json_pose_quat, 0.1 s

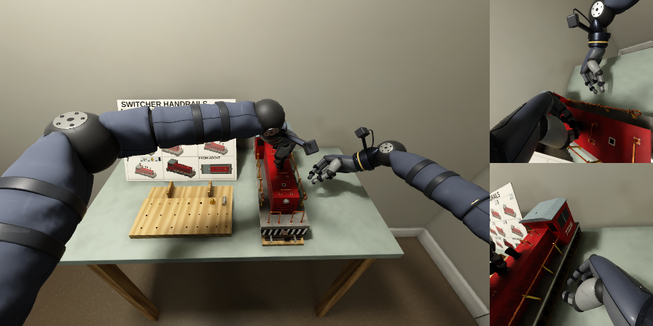R 615 -240 888, -30 75 -59, 95 14 -29, 4, tips 15 32 125, 16 60 125, 6 43 74, -10 40 66, -21 39 59. L 596 -118 979, 11 9 -99, -74 67 -2, 3, tips 15 -34 124, 16 -58 126, 7 -46 63, -10 -42 56, -22 -42 51. Base. Camera 135 -2 1373, 76 -2 -65, -2 -100 0
{"right": {"position": [0.615, -0.240, 0.888], "rotation": [0.415, -0.628, -0.633, -0.180], "gripper": 0.004, "thumb": [0.015, 0.032, 0.125], "index": [0.016, 0.060, 0.125], "middle": [0.006, 0.043, 0.074], "ring": [-0.010, 0.040, 0.066], "little": [-0.021, 0.039, 0.059]}, "left": {"position": [0.596, -0.118, 0.979], "rotation": [0.068, -0.404, 0.912, 0.017], "gripper": 0.003, "thumb": [0.015, -0.034, 0.124], "index": [0.016, -0.058, 0.126], "middle": [0.007, -0.046, 0.063], "ring": [-0.010, -0.042, 0.056], "little": [-0.022, -0.042, 0.051]}, "base": [0.000, 0.000, 0.000]}

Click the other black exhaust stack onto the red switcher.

{"right": {"thumb": [0.015, 0.032, 0.124], "index": [0.015, 0.060, 0.125], "middle": [0.006, 0.044, 0.074], "ring": [-0.010, 0.040, 0.067]}, "left": {"position": [0.596, -0.118, 0.978], "gripper": 0.000, "thumb": [0.016, -0.044, 0.121], "index": [0.017, -0.047, 0.122], "middle": [0.007, -0.045, 0.063], "little": [-0.021, -0.042, 0.051]}}
